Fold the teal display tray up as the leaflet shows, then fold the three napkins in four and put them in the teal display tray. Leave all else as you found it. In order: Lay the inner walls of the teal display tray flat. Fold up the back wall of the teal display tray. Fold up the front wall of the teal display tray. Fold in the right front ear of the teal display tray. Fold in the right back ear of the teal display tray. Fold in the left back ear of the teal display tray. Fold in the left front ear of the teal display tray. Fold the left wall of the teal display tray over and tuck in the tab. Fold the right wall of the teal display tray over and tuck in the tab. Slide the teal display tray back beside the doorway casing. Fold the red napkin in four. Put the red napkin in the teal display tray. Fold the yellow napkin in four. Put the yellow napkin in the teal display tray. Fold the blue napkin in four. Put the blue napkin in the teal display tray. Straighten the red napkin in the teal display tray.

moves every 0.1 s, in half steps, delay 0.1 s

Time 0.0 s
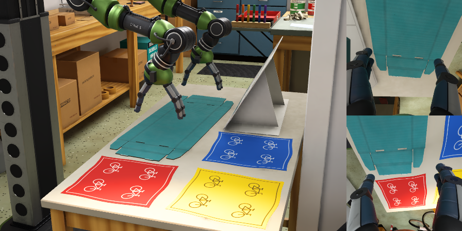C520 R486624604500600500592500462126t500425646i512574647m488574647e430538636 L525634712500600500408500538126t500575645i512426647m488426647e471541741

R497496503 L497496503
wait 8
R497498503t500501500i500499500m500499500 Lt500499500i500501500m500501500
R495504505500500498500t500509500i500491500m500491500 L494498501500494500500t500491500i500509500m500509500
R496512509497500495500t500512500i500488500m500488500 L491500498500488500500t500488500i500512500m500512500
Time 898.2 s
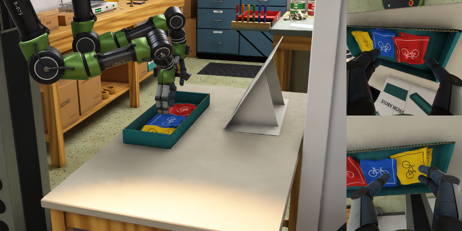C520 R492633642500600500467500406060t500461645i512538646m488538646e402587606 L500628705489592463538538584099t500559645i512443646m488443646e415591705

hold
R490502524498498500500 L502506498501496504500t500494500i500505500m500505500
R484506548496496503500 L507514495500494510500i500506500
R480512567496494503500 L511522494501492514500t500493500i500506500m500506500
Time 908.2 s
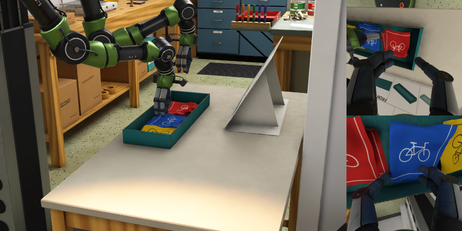C520 R487648678491598480474479406062t500459646i512538646m488538646e415578626 L508621723489595471531531590044t500531646i512470646m488470647e428590708

R511432437519504492500
R507440417519504492500
R505448407519504492500t500501500
R505450407517506493500
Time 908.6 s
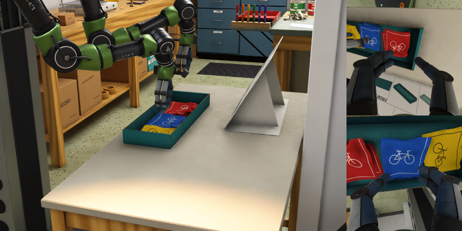C520 R489638669494599491471489405060t500460645i512538646m488538646e411582619 L508621723489595471531531590044t500531646i512470646m488470647e428590708

R501456416513506492500
R497464427507504495500
R492470436505502495500
R489474443503502495500
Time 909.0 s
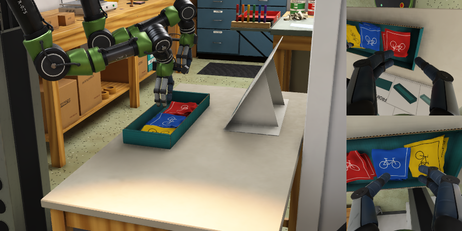C520 R490630654499600499468499405060t500461645i512538646m488538646e403586610 L508621723489595471531531590044t500531646i512470646m488470647e428590708

R490482459
hold
hold
hold
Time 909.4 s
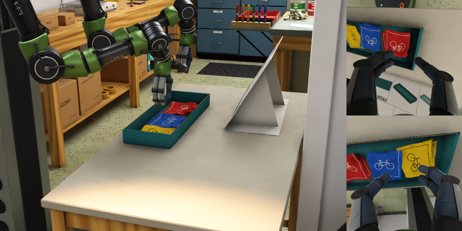C520 R489628648500600500467500406060t500461645i512538646m488538646e401587608 L508621723489595471531531590044t500531646i512470646m488470647e428590708

hold
R490490488500500498500t500491500i500508500m500509500 L494494503502500498500t500508500i500492500m500492500
R479476475499500496500t500483500i500517500m500517500 L491486506501498494500t500517500i500483500m500483500
R465456456499500492500t500476500i500524500m500524500 L484476511502498491500t500524500i500476500m500476500
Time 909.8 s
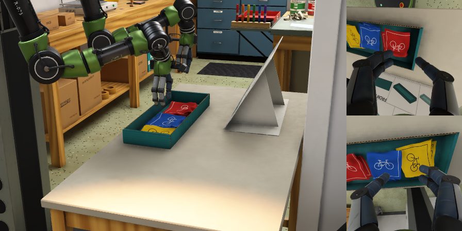C520 R488628648501600500467500406068t500457645i512541647m488541646e401587608 L508621723490595471532531590051t500535646i512467646m488466647e428590708

R454440441496500491500t500474500i500522500m500524500 L479468516502496487500t500527500i500473500m500473500
R445432433496500489500t500481500i500518500m500520500 L475462519502496487500t500527499i500473499m500477500
R440432430495500487500t500488500i500512500m500514500 L475460519504496487500t500520500i500479500m500482500
R437442424495502487500i500508500m500507500 L475462519504498487500t500512499m500487499
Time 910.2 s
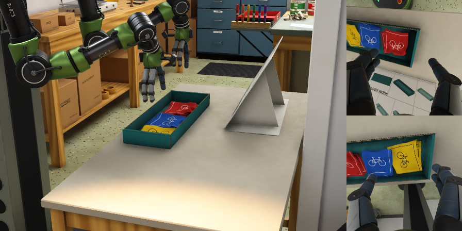C520 R480616636508600498467501406126t500427646i512570647m488572647e390590604 L504615726498596472532527591121t500570646i512431647m488434647e423591707

R436456416498502488500t500498500m500502500 L475464521503498485500i500495500
R431466413500500488500 L475466527503498485500
R425472412502500487500 L475470529503496485500t500501500
R423472415502500487500 L476472533505496485500
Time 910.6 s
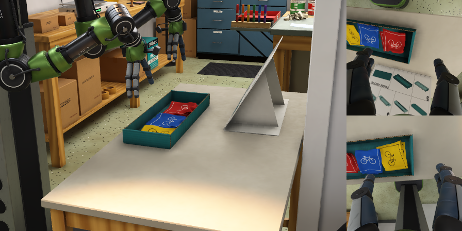C520 R470610624515599498467503406126t500425646i512574647m488574647e380591601 L501610730506596474533523592126t500575645i512426647m488426646e419591707

R423474417502500487500 L476474533505498485500
R425474416502500487500 L476476533505498485500
R430476417500502488500 L478478533505498485500
R442480431500502490500 L480482526504498487500
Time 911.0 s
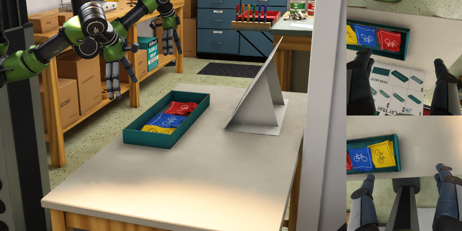C520 R458606609523597500467507406126t500425646i512574647m488574647e364591601 L497605736515596477533517593126t500575645i512426647m488426646e414591705

R458486449499502492500 L485486519502498491500
R476492470499500496500 L492492512
R489496486 L497496505502500498500
hold
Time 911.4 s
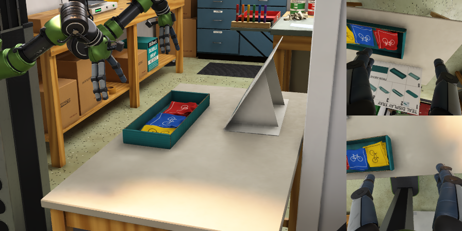C520 R451603600527596500467509406126t500425646i512574647m488574647e356589606 L495603739520596478533514593126t500575645i512426647m488426646e411591704

hold
hold
hold
hold
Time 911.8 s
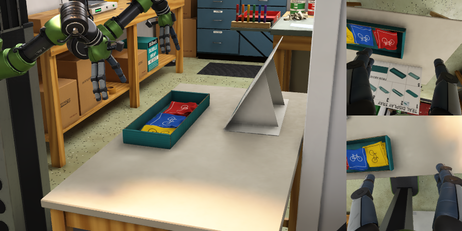C520 R451603600527596499467509406126t500425646i512574647m488574647e356589606 L496603739520596479533514593126t500575645i512426647m488426646e411591704

hold
hold
hold
hold
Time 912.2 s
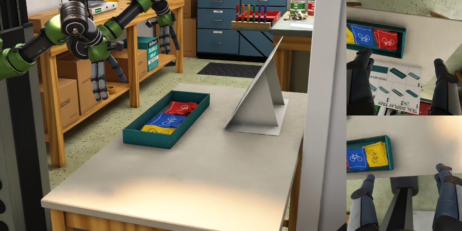C520 R451603600527596499467509406126t500425646i512574647m488574647e356589606 L496603739520596479533514593126t500575645i512426647m488426646e411591704

hold
hold
hold
hold
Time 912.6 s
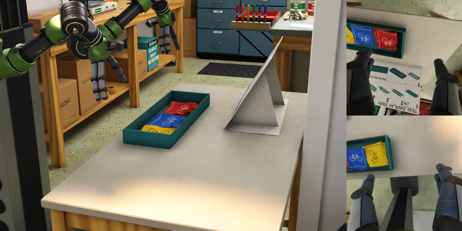C520 R451603600527596499467509406126t500425646i512574647m488574647e356589606 L496603739520596479533514593126t500575645i512426647m488426646e411591704

done
